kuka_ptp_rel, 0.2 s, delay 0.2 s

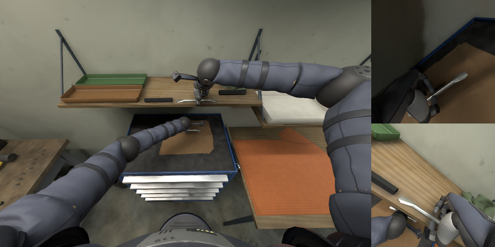R joints 100 27 -97 99 63 -75 77, 592 -54 1280, 0 0 -100, 100 0 0, 10, tips 18 29 107, 18 65 108, 6 43 74, -10 41 66, -22 39 59. L joints 57 1 -82 46 26 -51 65, 665 -6 963, 0 0 -100, -100 -1 0, 2, tips 17 -33 107, 19 -55 108, 7 -44 65, -10 -42 58, -22 -41 52. Torso joints 940. Base. Head 0 49. Camera 129 0 1649, 66 0 -75, 0 -100 0

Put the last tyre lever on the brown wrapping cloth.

R: PTP_REL {A1 -0.10, A2 -0.03, A3 -0.04, A4 0.01, A5 -0.12, A6 0.03, A7 0.08}
R: GRIP(9.7)
L: PTP_REL {A1 0.00, A2 0.03, A3 0.00, A4 0.05, A5 -0.01, A6 -0.01, A7 0.01}
L: GRIP(0.0)
